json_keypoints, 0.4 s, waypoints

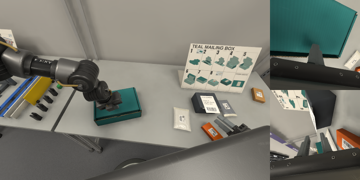R 250 -500 90, 96 23 -17, -16 -4 -99, 30. L 443 4 113, 16 -26 -95, -2 -96 26, 0. Head -14 52. Camera 123 -18 650, 60 -15 -79, -24 -97 0
{"right": {"points": [135.0, -527.2, 110.2, 254.1, -498.6, 114.5, 245.9, -500.5, 65.4]}, "left": {"points": [423.3, 35.6, 227.2, 442.7, -5.7, 115.8, 443.2, 13.6, 110.5]}, "head": [-0.246, 0.909]}

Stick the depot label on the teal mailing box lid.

{"right": {"points": [149.7, -532.9, 97.0, 269.0, -505.4, 100.6, 260.6, -507.4, 51.5]}, "left": {"points": [423.5, 35.4, 227.1, 442.9, -5.9, 115.6, 443.3, 13.3, 110.4]}, "head": [-0.247, 0.909]}
